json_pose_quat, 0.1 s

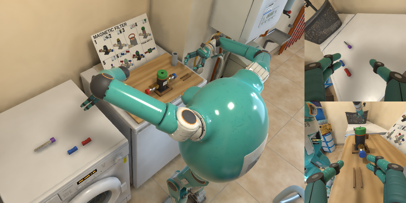R 405 -282 118, 1 94 -34, 100 -1 0, 54, tips 0 -36 146, 12 35 147, -12 35 147. L 499 384 162, 25 77 -59, 63 -59 -50, 68, tips 0 43 145, 12 -42 147, -12 -42 147. Base. Camera -291 711 1116, 47 -46 -75, -66 -75 4
{"right": {"position": [0.405, -0.282, 0.118], "rotation": [0.402, -0.583, -0.576, -0.409], "gripper": 0.054, "thumb": [0.000, -0.036, 0.146], "index": [0.012, 0.035, 0.147], "middle": [-0.012, 0.035, 0.147]}, "left": {"position": [0.499, 0.384, 0.162], "rotation": [0.372, -0.855, -0.255, -0.257], "gripper": 0.068, "thumb": [0.000, 0.043, 0.145], "index": [0.012, -0.042, 0.147], "middle": [-0.012, -0.042, 0.147]}, "base": [0.000, 0.000, 0.000]}

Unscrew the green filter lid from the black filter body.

{"right": {"gripper": 0.055, "thumb": [0.000, -0.037, 0.146], "index": [0.012, 0.036, 0.147], "middle": [-0.012, 0.036, 0.147]}, "left": {"position": [0.491, 0.332, 0.168], "rotation": [0.334, -0.890, -0.207, -0.231], "index": [0.012, -0.043, 0.147], "middle": [-0.012, -0.041, 0.147]}}
